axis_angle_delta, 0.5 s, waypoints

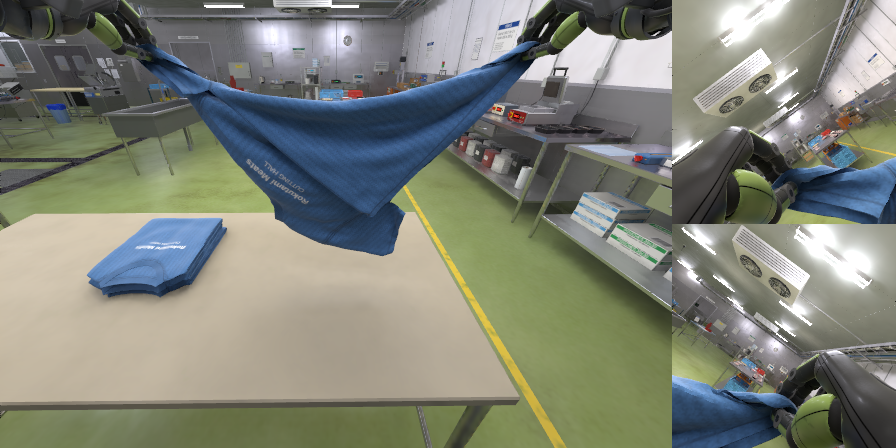R 656 -341 1374, 76 13 -64, 63 11 77, 0, tips 17 45 121, 23 59 126, 4 58 124, -13 53 122, -28 56 110. L 656 337 1373, 76 -13 -64, -63 11 -77, 0, tips 19 -46 121, 23 -62 126, 5 -58 125, -12 -53 121, -27 -55 109. Base. Head 0 31. Camera 113 0 1354, 85 0 -52, 0 -100 0

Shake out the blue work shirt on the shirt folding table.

right position: 0.0 0.0 0.0; thumb: 0.2 2.1 -1.1; index: -0.3 -1.8 -0.7; middle: 0.0 -0.7 -0.3; ring: 0.0 0.0 0.0; little: 0.0 0.0 0.0
left position: 0.0 0.0 0.0; thumb: 0.0 -2.1 -1.1; index: -0.3 1.9 -0.8; middle: 0.0 0.8 -0.4; ring: 0.0 0.0 0.0; little: 0.0 0.0 0.0
base: 0.0 0.0 0.0
